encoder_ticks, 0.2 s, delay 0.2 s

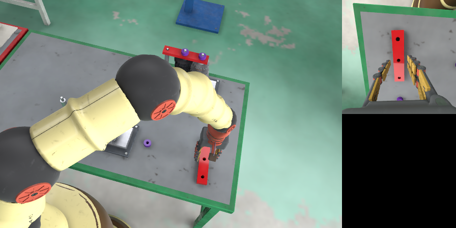R joints 41 29 37 80 0 34 -49, 481 -392 57, -1 0 -100, -14 99 0, 54. Torso joints 280. Base. Camera 31 -310 1007, 53 9 -85, 28 -96 7
2514,2380,2471,2957,2043,2434,1495,54,280,0,0,2048

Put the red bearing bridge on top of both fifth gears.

2515,2412,2480,2941,2043,2411,1500,54,280,0,0,2048
